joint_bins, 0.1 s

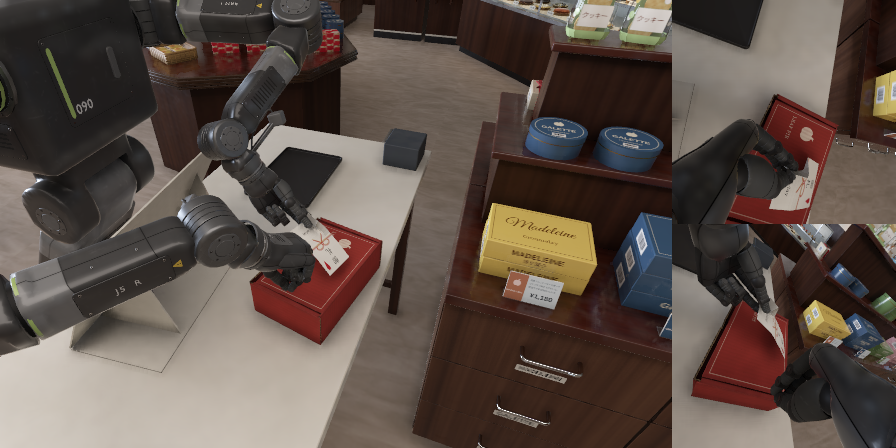R joints 56 48 -69 106 73 -51 -7, 448 -113 951, 1 5 -100, 52 86 5, 0, tips 15 44 123, 24 49 125, 5 48 124, -10 43 56, -22 42 51. L joints 91 14 -119 116 -130 83 68, 427 41 959, 79 -31 -53, 21 -67 71, 0, tips 16 -42 124, 25 -48 125, 8 -47 125, -11 -43 56, -22 -42 51. Torso joints 389. Base. Camera 667 -560 1470, -22 75 -62, 96 29 1

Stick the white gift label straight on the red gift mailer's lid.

131 114 127 117 124 125 131 0 128 128 128 128 128 128 128 128 128 128 128 128 128 128 128 127 124 125 125 127 131 126 0 128 128 128 128 128 128 128 128 128 128 128 128 128 128 128 128 128 128 128
